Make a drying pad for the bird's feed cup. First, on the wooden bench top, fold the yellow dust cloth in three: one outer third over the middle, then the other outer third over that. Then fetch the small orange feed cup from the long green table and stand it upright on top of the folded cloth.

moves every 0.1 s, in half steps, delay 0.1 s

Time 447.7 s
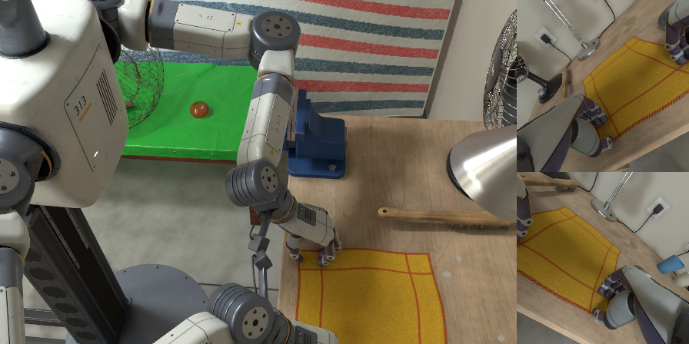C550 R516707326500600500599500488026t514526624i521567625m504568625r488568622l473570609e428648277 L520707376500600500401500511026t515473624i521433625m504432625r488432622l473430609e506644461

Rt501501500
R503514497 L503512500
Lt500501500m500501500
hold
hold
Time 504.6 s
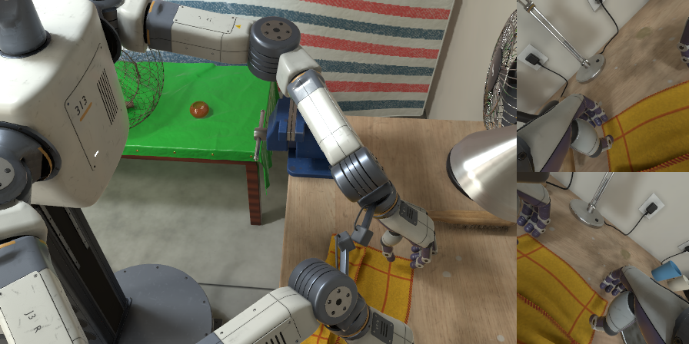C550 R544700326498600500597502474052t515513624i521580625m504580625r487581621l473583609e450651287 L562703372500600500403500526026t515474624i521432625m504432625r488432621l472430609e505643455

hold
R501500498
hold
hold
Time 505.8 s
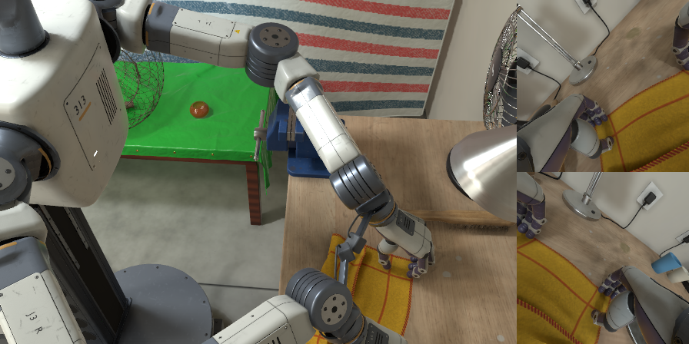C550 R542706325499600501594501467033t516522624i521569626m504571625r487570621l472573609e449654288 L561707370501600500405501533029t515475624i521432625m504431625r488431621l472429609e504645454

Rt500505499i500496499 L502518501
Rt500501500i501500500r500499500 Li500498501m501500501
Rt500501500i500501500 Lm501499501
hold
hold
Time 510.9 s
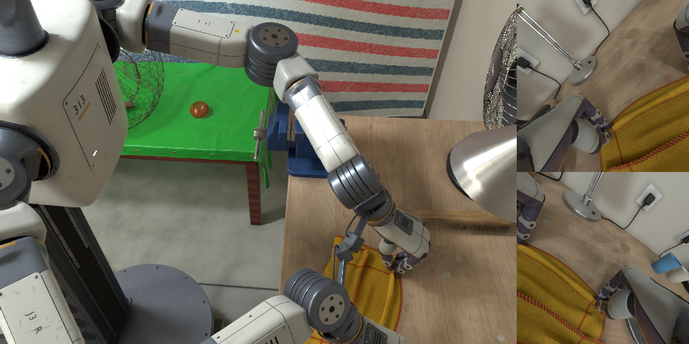C550 R542707325500600501594500467000t514540625i521550626m503549625r487547621l472549610e449654288 L561707370501600500406501533000t515466624i522453624m504455624r488453622l472451609e504646454

Lt501479492m501504498
Li494509496
hold
R500500497 L503500500
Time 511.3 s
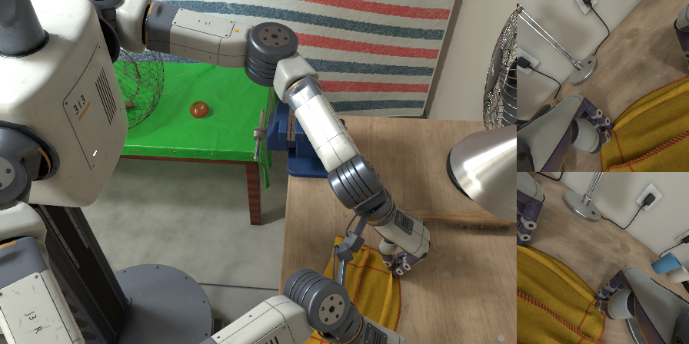C550 R542707325500600501594500467000t514540625i521550626m503549625r487547621l472549610e449654288 L561707370501600499406501533000t515465624i524454624m504455624r488453622l472451609e504646454

R497482500499500502500 L500482503502500501500i498512495
R488468505 L489464506502500501500
R471458512 L472454510502500501500
R455464519 L456462517
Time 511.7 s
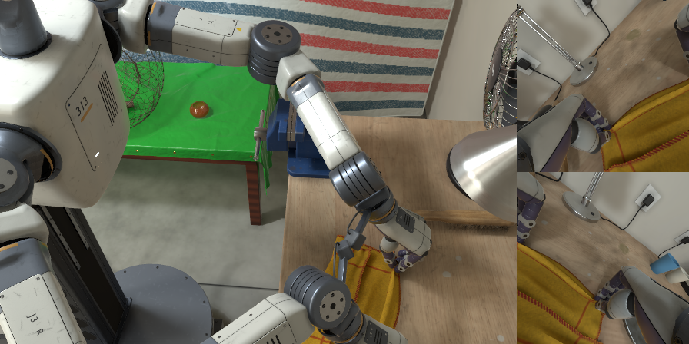C550 R541703326500600500594500467000t514540625i521550626m503549626r487547621l472549610e448652286 L560703371500600500406500533000t515465624i522453625m504455624r488453622l472451609e505643457

R446476522500498500500 L448476521
R445494521 L443494522e505490536
R445508521 L443506522
R450518521 L449516519
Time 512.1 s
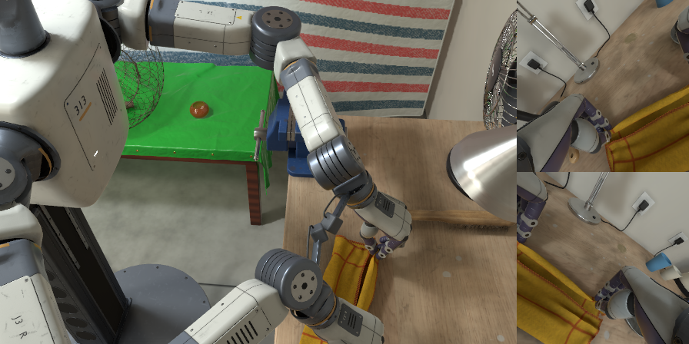C550 R530699330500600500595500468000t514540625i521550626m503549626r487547621l472549610e442651283 L549699375500600500405500533000t515465624i522453625m504455624r488453622l472451609e506641465

R456522517 L456522517
R472516510 L472516510
L488510505
hold
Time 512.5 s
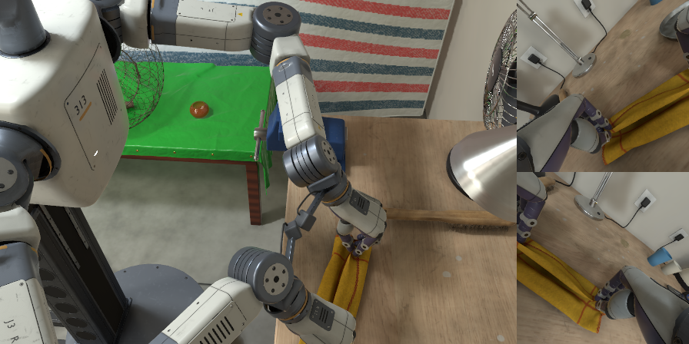C550 R523702333500600500595500468000t514540625i521550626m503549626r487547621l472549610e439652282 L541702378500600500405500533000t515465624i522453625m504455624r488453622l472451609e506643468

hold
hold
Rt503523491i498488495m502495497r500502500 Lt502481493i498510496m500503499r500499500l500499500
Rt502508496i499501499m501506500r499510502l498509502 Lt501493497i499497500m500491501r499490502l497491502
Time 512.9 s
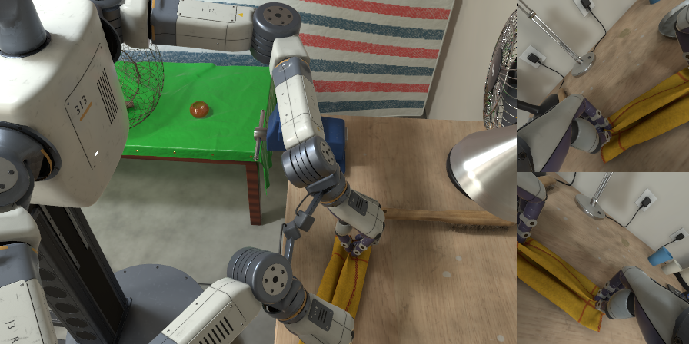C550 R523702333500600500595500468000t514540625i521550626m503549626r487547621l472549610e439652282 L541702378500600501405499533000t515465624i522453624m504455624r488453622l472451609e506643468

Rt501485500i500522502m500523501r498528502l498523502 Lt500513501i499477503m500474503r498472502l498476502
Rt501471500i500527500m500526500r500534501l500530500 Lt500524501i499467502m500464503r500471501l500469500
Rt500470500m500524499r501523499 Lt500525501i499471499m500475500r501481499
Rt500483499i500514498r502510498l502510498 Lt500514500i499483498m500487498r502490498l502489498
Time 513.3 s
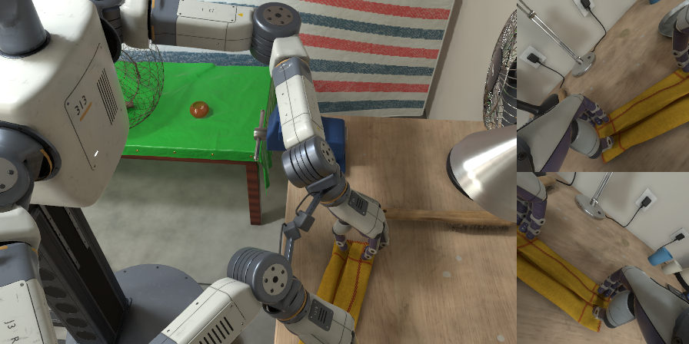C550 R523702333500600500595500468044t515517625i521576626m504576626r487580623l471579611e439652282 L541702378500600501406499533047t515484625i522424627m504421627r487423623l471420610e506643468

Rl502506498 Lt500504500i499494499r501494498l502495499
Rt500499500m500502500l501504499 Lr500496499
Ri500501500
hold
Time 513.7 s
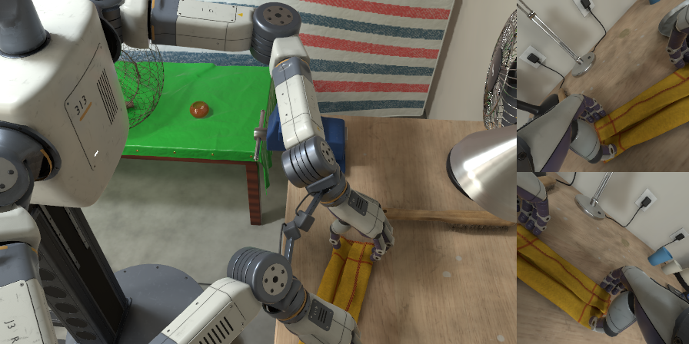C550 R523702333500600500595500468056t515511624i521583625m504582625r488583622l472585609e439652282 L541702378500600501406499533056t515489625i521418626m504417625r487417622l473415609e506643468

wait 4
R506488500502504507500t500506500i500495500m500495500r500495500l500495500 L507488498502500507500t500494500i500505500m500505500r500505500l500504500
R511478499505506512500 L511478496502502513500
R521480497507506517500t500505500i500495500m500495500r500495500l500495500 L518480492504504517500i500505500m500505500r500505500l500504500
R526496494506504518500t500504500i500495500m500495500r500495500l500495500 L520496489507504519500t500496500i500505500m500505500r500505500l500504500
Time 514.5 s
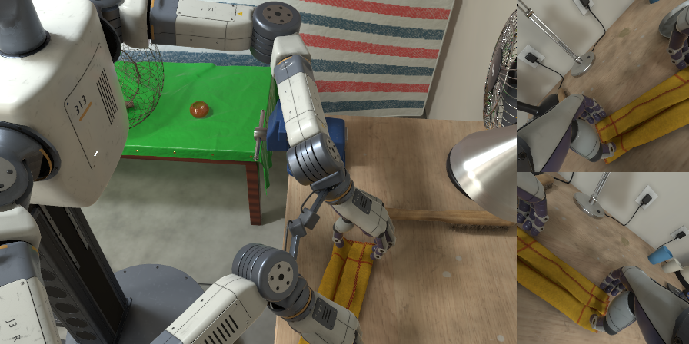C550 R524700333496600502594505466048t515515624i521579625m504578625r488579622l472581609e442651283 L542700378495600501406495533048t515484625i521422626m504421625r487421622l473419609e506642467

R525510493505502515500t500504500i500495500m500495500r500495500l500495500 L520510489507502517500t500496500i500505500m500505500r500505500l500504500
R521522494505502512500i500495500m500495500r500495500l500495500 L516520490504502511500t500496500i500506500m500505500r500505500l500504500
R511528496t500504500i500495500m500495500r500494500l500495500 L510530495t500496500i500506500m500505500r500505500l500504500
R503530500t500504500i500495500m500495500r500494500l500495500 L504530498502500501500t500495500i500506500m500505500r500505500l500504500
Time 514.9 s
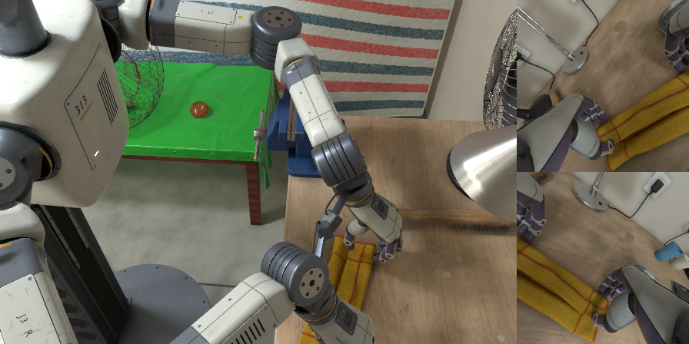C550 R528702332484599506592517464037t515520624i521572625m504571625r488572622l472574609e447652286 L546702375484599506408483535036t515479625i521429626m504428625r487428622l473424609e506642461

R499520502t500504500i500495500m500495500r500494500l500495500 Lt500495500i500506500m500505500r500505500l500504500
Rt500504500i500495500m500495500r500494500l500495500 L500508500t500495500i500506500m500505500r500505500l500504500
Rt500504500i500495500m500495500r500494500l500495500 Lt500495500i500506500m500505500r500505500l500504500
Rt500504500i500495500m500495500r500494500l500495500 Lt500494500i500506500m500505500r500505500l500505500
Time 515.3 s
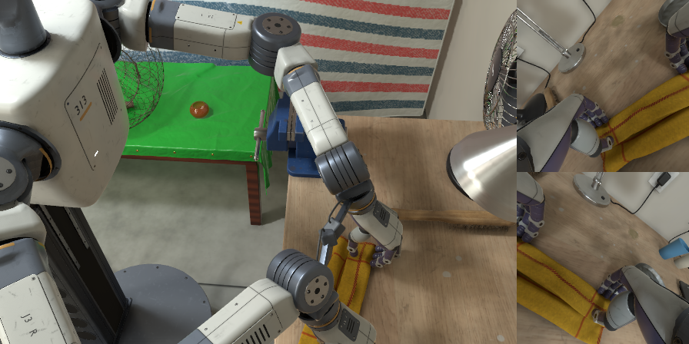C550 R528705332484599506592517464025t515525624i521566625m504565625r488564622l472567609e447653286 L546705375484598506408483535023t515474625i521437626m504434625r488434622l473429609e506644460

Rt500504500i500495500m500495500r500494500l500494500 Lt500495500i500506500m500505500r500505500l500505500
Rt500505500i500495500m500495500r500495500l501494500 Lt500494500i500505500m500505500r500505500l500505500
Rt500505500i500495500m500495500l501495500 Lt500494500m500505500r500505500l500506500
Rt500505500i500495500 Lt500494500m500504500r500504500l500506500
